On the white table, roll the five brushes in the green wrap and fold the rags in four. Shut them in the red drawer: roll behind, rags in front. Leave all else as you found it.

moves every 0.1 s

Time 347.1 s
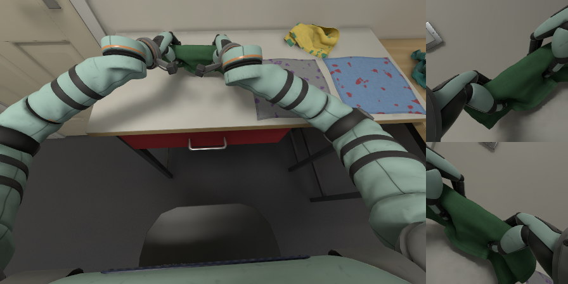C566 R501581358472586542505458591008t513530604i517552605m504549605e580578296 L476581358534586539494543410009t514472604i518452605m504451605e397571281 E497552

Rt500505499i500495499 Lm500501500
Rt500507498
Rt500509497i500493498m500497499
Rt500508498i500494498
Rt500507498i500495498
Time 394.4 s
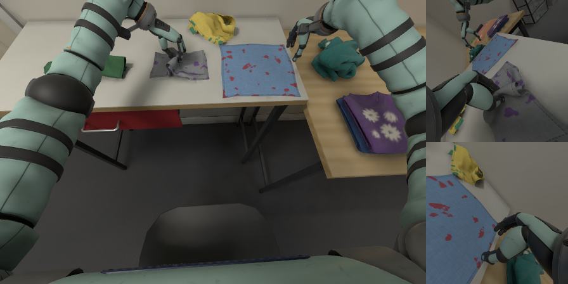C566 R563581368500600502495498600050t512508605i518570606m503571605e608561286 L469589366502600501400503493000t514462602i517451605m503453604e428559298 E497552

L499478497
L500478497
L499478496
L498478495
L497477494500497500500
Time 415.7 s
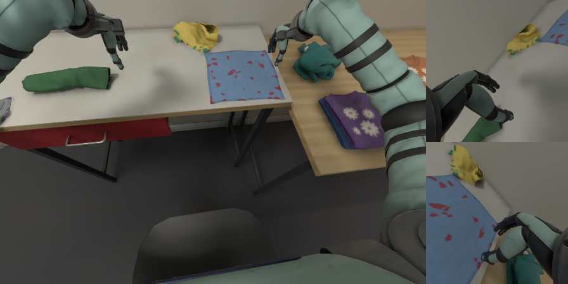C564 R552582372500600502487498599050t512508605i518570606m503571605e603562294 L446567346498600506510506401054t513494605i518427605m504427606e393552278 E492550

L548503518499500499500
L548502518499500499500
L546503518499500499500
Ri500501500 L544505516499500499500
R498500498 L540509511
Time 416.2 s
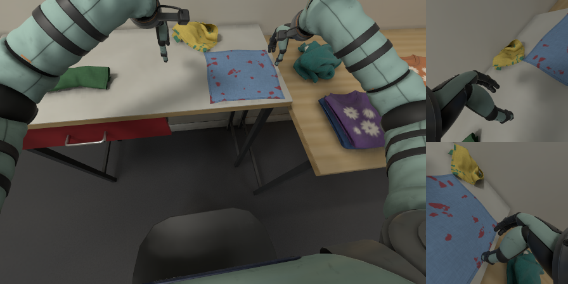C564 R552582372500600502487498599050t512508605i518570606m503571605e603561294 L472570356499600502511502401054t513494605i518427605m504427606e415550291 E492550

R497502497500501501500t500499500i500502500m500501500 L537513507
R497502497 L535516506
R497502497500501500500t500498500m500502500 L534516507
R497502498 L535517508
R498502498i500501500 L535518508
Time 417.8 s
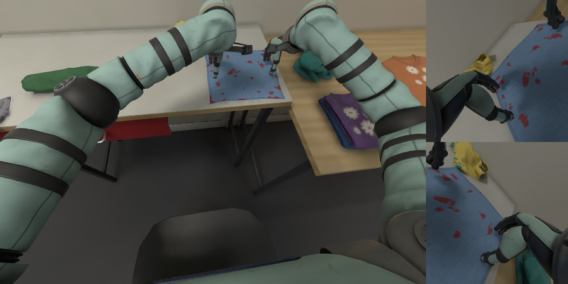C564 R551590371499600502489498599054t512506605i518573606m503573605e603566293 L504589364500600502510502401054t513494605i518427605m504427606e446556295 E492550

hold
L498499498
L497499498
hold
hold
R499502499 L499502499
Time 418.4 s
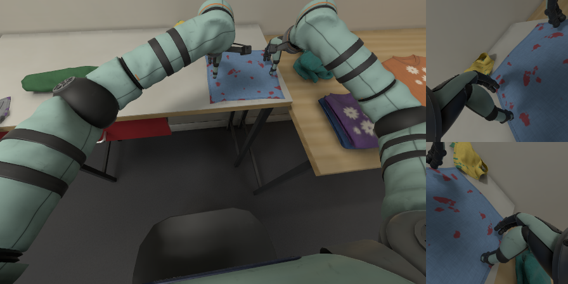C564 R551590371499600502489498599054t512506605i518573606m503573605e603566293 L503589364500600502510502401054t513494605i518427605m504427606e445556295 E492550

R499506498 L499505500
R499507498 L499507499
R499506498 L499507498
R498505498 L499505499
R498503499 L498503500
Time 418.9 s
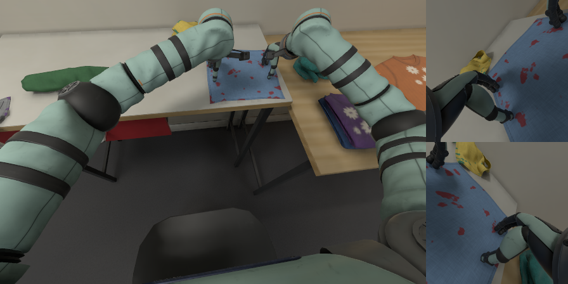C564 R550594371499600502489498599054t512506605i518573606m503573605e602568292 L503594364500600502510502401054t513494605i518427605m504427606e445558294 E492550

R499501499 L498502499
R499501499 L498501499
R499503499 L498502499
R499504499 L498503499
Rt501499500
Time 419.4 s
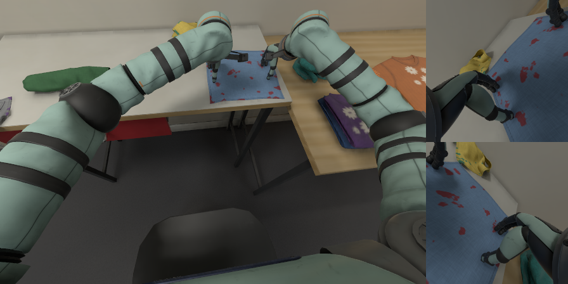C564 R550595372499600501489499599053t512507604i518573606m503573605e602568293 L503595365500600502510502401054t514494605i518427605m504427606e445559295 E492550

R500504500 L499503500t499501500m500499500
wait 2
Lt499502500m500499500
Rt501501500i500499500m500498500 Lt499499500i500502500m500502500
Rt501505500 Lt499493500i500505500m500503500
Rt501512500i500494500m500496500 Lt500484499i500510500m500505500
Rt501519498i500489499m500494499 Lt501478497i500513499m500507499
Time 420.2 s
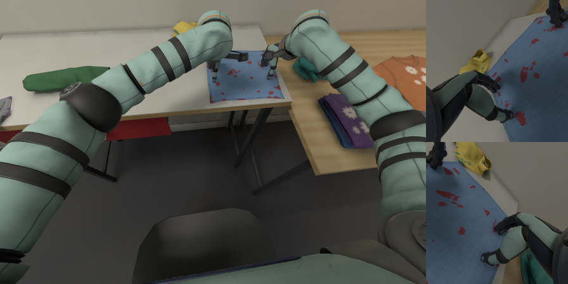C564 R550595372499600501489499599051t512507604i518571606m503571605e602568293 L503595365500600502510502401048t513491605i518432605m504429605e446559295 E492550

Rt501521498i500488499m500493499 Lt501477496i500513498m500509499
Rt501521496i500489498m500492498 Lt501486497m500509499
Rt501510499m500493500 Lt500496500m500507500
Rt500502500i500496500 Lt499503502i500501501
Rt500497502i500499501m500497501 Lt499505502
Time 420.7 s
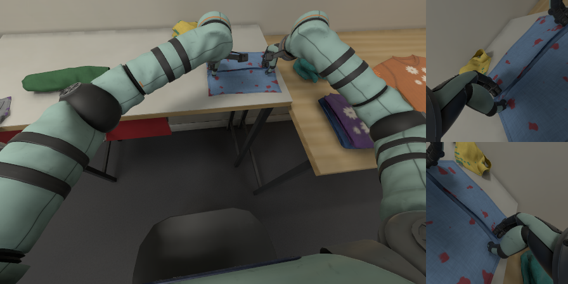C564 R550595372499600502489498599018t513529602i518558604m503561604e602568292 L503595365499600503510503401017t514472602i518443604m504441604e445559295 E492550

Rt500496502 Lm500502501
Rt500496501
Rt499493501i500502500m500500501 Lt499505501i500498500m500499501
Rt499488502i500505501m500504501 Lt499510502i500494501m500495501
Rt499486502i500508501m500506501 Lt499513502i500491501m500492501
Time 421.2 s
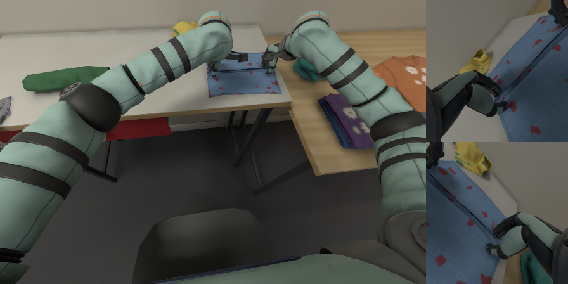C564 R550595372499600502489498599024t513524603i518561605m503561605e602569293 L503595365500600503510503401024t513476604i518440605m504440605e445559295 E492550

Rt500486501m500507500 Lt499513501i500491500
Rt500486501i500506500m500506500 Lt499513500i500493500m499494500
Rt500487501 Lt499512500i500497500m499496500
Rt499488501m500501500 Lt499511500m499496500
Rt499495501i500498500m500497500 Lt500503501i500503500m500501501
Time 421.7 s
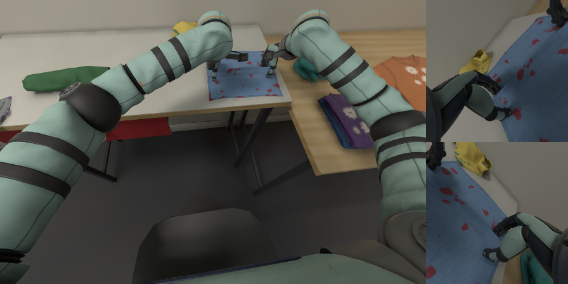C564 R550595372499600501489499599042t513513604i518568605m503568605e602568293 L503595365500600502510502401044t513489604i518433605m503433605e445559295 E492550

Rt500504500m500499500 Lt500495500m500501500
Rt500513498i500492499m500497499 Lt501484498i500508499m500504499
Rt501521496i500488498m500495499 Lt502475495i500513498m500507499
Rt502525494i499485497m500493499 Lt502470491i500517496m500510498
Rt502520494i499487497m500492499 Lt502478493i500514496m500509498
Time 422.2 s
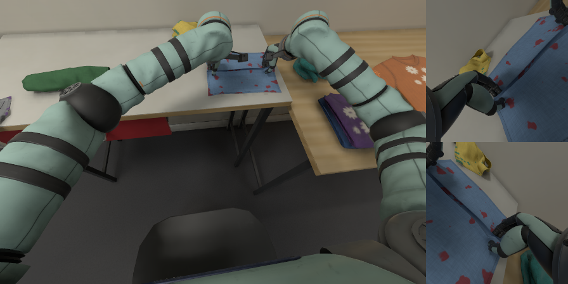C564 R550595372499600502489498599010t514535600i517554603m504560604e602568293 L503595365499600502510502401005t514463599i518448603m503442603e445559295 E492550

Rt500508498i500493499 Lt500492498i500507498m500506499
Rt499498502i500499501m500498501 Lt499503502i500501500m500502501
Rt499494503i500501501 Lt499506503i500500501
Rt499494503 Lt499507503i500499501
Rt499494502i500502501 Lt499506503i500498502m500499502
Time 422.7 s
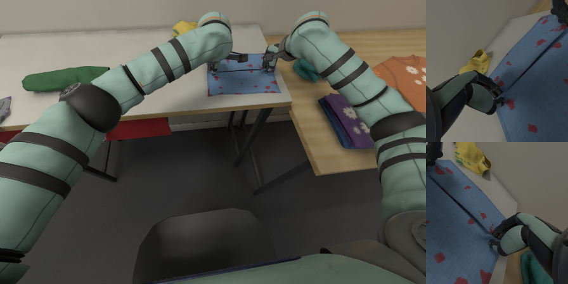C564 R550595372499600502489498599008t514534602i517552604m504556604e602569292 L503595365499600503510503401006t514466601i518449603m503445603e445559295 E492550

Rt499492502i501504501m500501501 Lt499509503i500496502m500498502
Rt499488502i501506501m500503501 Lt499513503i500493502m500496502
Rt499487502i500507501m500503501 Lt500513502i500493501m500495501
Rt499487502i500506501m500503501 Lt500513502i500493501
Rt500488502i500505501m500503501 Lt500512501i500495500m500496500
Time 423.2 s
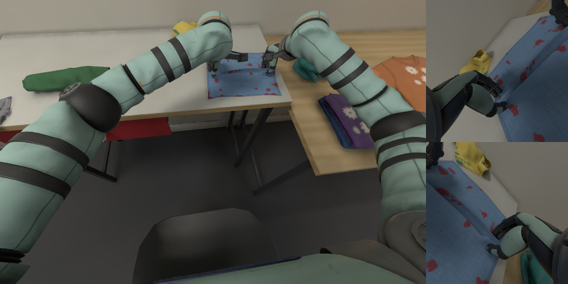C564 R550595372499600502489498599022t513524603i518559605m504559605e602569293 L503595365500600503510503401022t513476603i518441605m503441605e445559295 E492550

Rt500489502 Lt500511502i500496500
Rt500490502m500502501 Lt500511502
Rt500497501m500501500 Lt500501501i500502500m501500500
Rt501507499i500494499m500497499 Lt501489498i500509498m500504499
Rt502517495i500488497m500494498 Lt502478493i499516496m500508498
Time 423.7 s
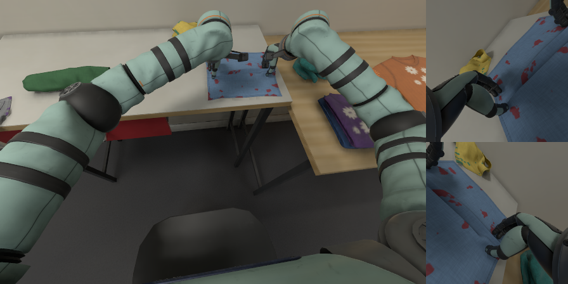C564 R550595372499600501489498599023t513523604i518558605m504559605e602568293 L503595365500600502510502401020t513475603i518444604m504441604e445559295 E492550

Rt503524491i499484495m500491497 Lt503473489i499518494m500510497
Rt503527488i499482494m500490497 Lt503477489i499515494m500509497
Rt502518492 Lt502486494i500511496m500506499
Rt501513495i500491498 Lt502490496i500509498m500503500
Rt501510497i500492498m500496500 Lt501492498i501507499
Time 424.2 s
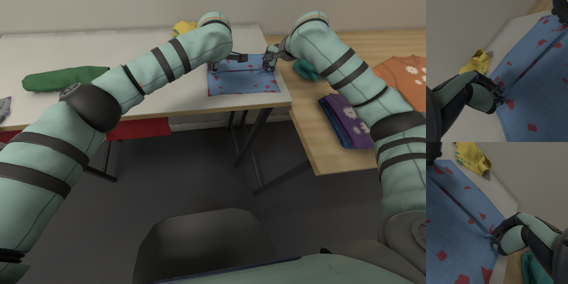C564 R550595371499600502489498599000t514538600i517550603m503551603e602569292 L503595365499600503510503401000t514463600i517451603m503450603e445559295 E492550

Rt501508497i500492498 Lt501494498m500502500
Rt500506498i500493498 Lt500495499i500506499
Rt500508497i500492498m500496499 Lt500494498i500507498m500503500
Rt500509496i500491497m500496499 Lt501490496i499509497m500504499
Rt501513494i499489496m500495498 Lt501486494i499512495m500505498
Rt502522488i499483492m501491496 Lt502478488i499517492m501508497
Rt503523487i499482492 Lt503477487i499519491
Rt503524486 Lt503476487m501508497
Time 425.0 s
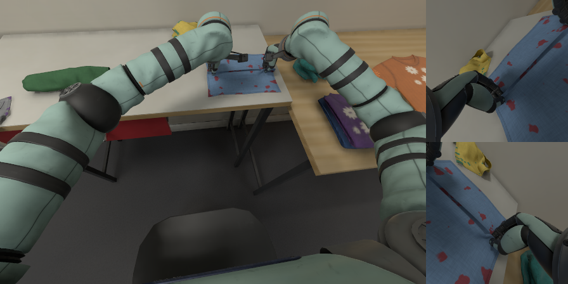C564 R550595372499600502489498599000t514537601i517549604m504549604e602569293 L503595365500600503510503401000t514463601i518451604m504452604e445559295 E492550

Ri500481491m500491496 Lt503476486i498520490m500508496
Rt502524486 Lt502475486
Ri498480491 Li497521490m500509496
hold
Rt504524486m501491496
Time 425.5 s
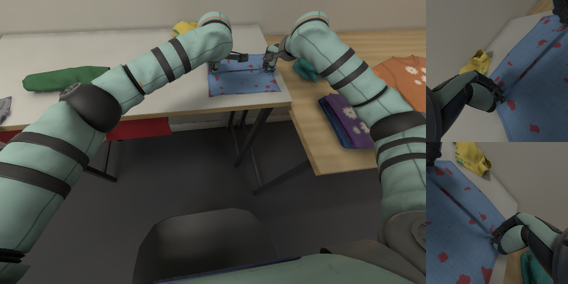C564 R550595372499600502489498599000t514537601i516550604m503548604e602569293 L503595365500600503510503401000t514463602i517450605m505454604e445559295 E492550

Rt503525486 Lt503475485i499523489
Lm499508496
Ri500479490m500490495
Rt503525485 Lt503474485
hold
